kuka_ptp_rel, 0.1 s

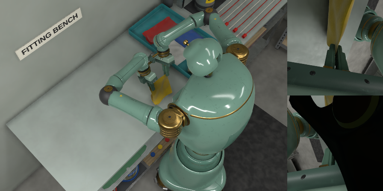R joints 94 35 -98 109 135 -91 10, 401 -89 891, -41 20 -89, 91 -1 -42, 4. L joints 95 18 -101 99 137 -98 17, 399 32 876, -43 -3 -90, -90 1 43, 4. Torso joints 288. Base. Camera -161 704 2330, 34 -36 -87, -72 -69 1

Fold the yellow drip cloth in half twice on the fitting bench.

R: PTP_REL {A1 0.44, A2 0.03, A3 0.13, A4 -0.18, A5 0.63, A6 -0.39, A7 0.03}
R: GRIP(6.5)
L: PTP_REL {A1 0.53, A2 -0.08, A3 0.17, A4 -0.20, A5 0.53, A6 -0.39, A7 -0.01}
L: GRIP(6.1)
